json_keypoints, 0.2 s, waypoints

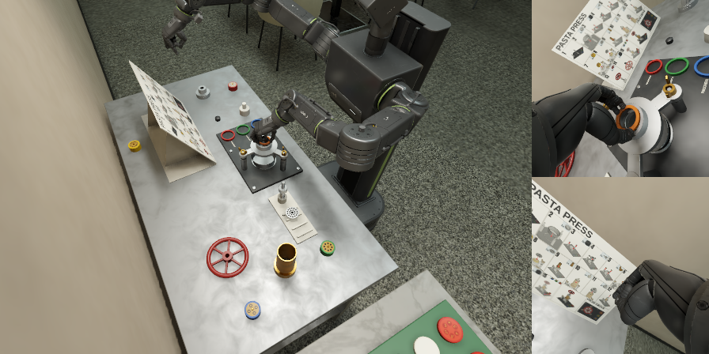R 597 -418 312, 0 0 -100, 100 -9 0, 0, tips 18 37 68, 14 40 105, 5 36 62, -8 34 56, -19 32 50. L 437 -33 129, 1 2 -100, -87 49 0, 33, tips 12 -16 104, 21 -63 106, 5 -62 105, -9 -35 49, -18 -34 45. Base. Camera 783 643 916, -28 -53 -80, -89 46 0
{"right": {"points": [597.6, -418.2, 432.4, 587.3, -417.4, 312.4, 607.3, -419.2, 312.4], "thumb": [17.9, 37.0, 67.6], "index": [14.4, 40.5, 104.7], "middle": [4.9, 36.5, 62.1], "ring": [-8.2, 33.9, 55.9], "little": [-19.1, 32.1, 49.8]}, "left": {"points": [435.9, -34.9, 248.7, 414.1, -19.8, 128.7, 460.8, -45.7, 128.8], "thumb": [12.0, -16.5, 103.9], "index": [20.7, -63.1, 105.7], "middle": [4.9, -61.8, 104.9], "ring": [-8.7, -35.1, 49.3], "little": [-17.8, -33.7, 45.2]}, "base": [0.0, 0.0, 0.000]}

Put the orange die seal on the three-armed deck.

{"right": {"points": [597.7, -417.9, 432.4, 587.5, -417.3, 312.5, 607.4, -419.0, 312.4], "thumb": [17.8, 36.8, 67.1], "index": [14.1, 40.4, 104.7], "middle": [5.7, 36.9, 62.1]}, "left": {"points": [435.8, -34.9, 248.4, 415.8, -20.7, 128.3, 459.0, -44.8, 128.5], "thumb": [13.0, -18.5, 103.9], "index": [19.7, -62.1, 104.7], "middle": [5.9, -61.8, 104.9], "ring": [-8.7, -35.1, 51.3], "little": [-17.8, -33.7, 46.2]}}
